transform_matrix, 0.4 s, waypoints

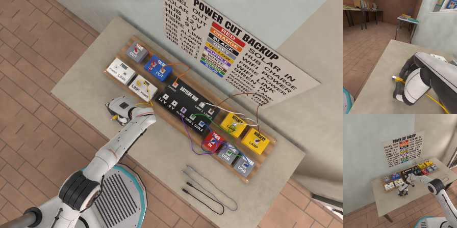R 480 399 6, -38 -2 -92, -19 98 5, 9, tips 25 45 155, 25 89 157, 9 61 106, -14 57 94, -30 56 85. Base. Camera 651 96 1277, 7 13 -99, 86 -51 0
matrix: -0.906 -0.187 -0.381 0.480 -0.193 0.981 -0.022 0.399 0.378 0.053 -0.924 0.006; gripper: 0.009; thumb: 0.025 0.045 0.155; index: 0.025 0.089 0.157; middle: 0.009 0.061 0.106; ring: -0.014 0.057 0.094; little: -0.030 0.056 0.085
base: 0.000 0.000 0.000

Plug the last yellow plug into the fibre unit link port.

matrix: -0.907 -0.185 -0.378 0.480 -0.193 0.981 -0.019 0.401 0.375 0.056 -0.926 0.000; middle: 0.009 0.062 0.106
